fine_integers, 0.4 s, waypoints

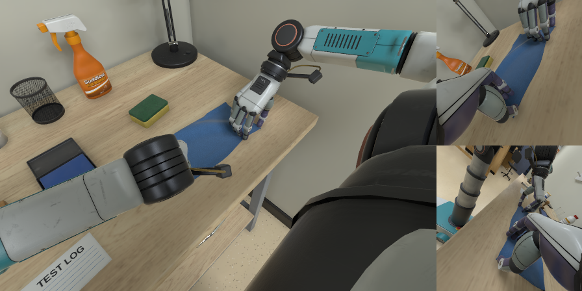R 315 -414 18, 0 8 -100, 4 100 8, 49, tips 15 16 122, 21 80 123, 4 80 123, -13 81 119, -28 82 106. L 336 -194 16, 0 0 -100, -82 58 0, 20, tips 15 -30 122, 21 -65 123, 4 -65 122, -13 -66 120, -28 -68 107. Camera 92 -54 457, 44 -45 -78, -72 -69 0
31529,-41402,1777,-568,-31359,-1285,4898,1462,1595,12176,2131,7956,12296,395,8030,12295,-1253,8079,11926,-2787,8169,10643,33592,-19363,1602,14416,-27878,-23,1964,1531,-3014,12193,2073,-6472,12306,358,-6485,12236,-1279,-6552,11955,-2766,-6799,10740

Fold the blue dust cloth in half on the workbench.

31502,-41509,2677,-568,-31367,-966,5478,1542,1001,12253,2134,7917,12296,383,7983,12293,-1254,7969,11925,-2788,8078,10647,33616,-19395,1436,14418,-27887,-19,2187,1577,-2837,12294,2073,-6497,12273,354,-6504,12243,-1282,-6620,11958,-2758,-6820,10745
